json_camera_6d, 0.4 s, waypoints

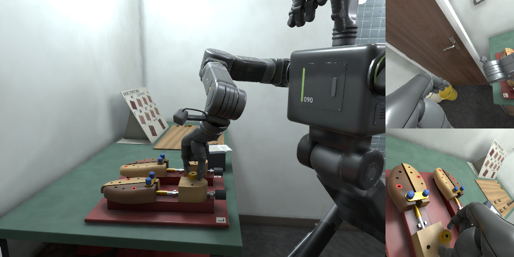R 2 114 664, 0 97 22, -54 -19 82, 22, tips 15 21 124, 15 71 125, 6 45 66, -10 41 59, -22 41 54. L 217 -182 434, 0 97 22, 88 -10 46, 96, tips 15 12 123, 21 -106 124, 4 -106 125, -13 -107 122, -28 -104 102. Base. Camera 361, 0 -98 -22
{"right": {"position": [0.002, 0.114, 0.664], "rotation": [-0.844, 0.123, -0.521, -0.536, -0.185, 0.824], "gripper": 0.022, "thumb": [0.015, 0.021, 0.124], "index": [0.015, 0.071, 0.125], "middle": [0.006, 0.045, 0.066], "ring": [-0.010, 0.041, 0.059], "little": [-0.022, 0.041, 0.054]}, "left": {"position": [0.217, -0.182, 0.434], "rotation": [-0.475, -0.197, 0.858, 0.880, -0.103, 0.464], "gripper": 0.096, "thumb": [0.015, 0.012, 0.123], "index": [0.021, -0.106, 0.124], "middle": [0.004, -0.106, 0.125], "ring": [-0.013, -0.107, 0.122], "little": [-0.028, -0.104, 0.102]}, "base": [0.000, 0.000, 0.000]}

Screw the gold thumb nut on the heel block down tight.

{"right": {"position": [0.002, 0.114, 0.663], "rotation": [-0.168, 0.217, -0.962, -0.986, -0.036, 0.164], "gripper": 0.021, "thumb": [0.015, 0.022, 0.125], "index": [0.015, 0.071, 0.125], "middle": [0.006, 0.043, 0.073], "ring": [-0.010, 0.041, 0.064], "little": [-0.022, 0.040, 0.058]}, "left": {"position": [0.217, -0.182, 0.433], "rotation": [-0.475, -0.196, 0.858, 0.880, -0.104, 0.464], "gripper": 0.096, "thumb": [0.015, 0.012, 0.123], "index": [0.021, -0.106, 0.124], "middle": [0.004, -0.106, 0.125], "ring": [-0.013, -0.107, 0.122], "little": [-0.028, -0.104, 0.102]}, "base": [0.000, 0.000, 0.000]}
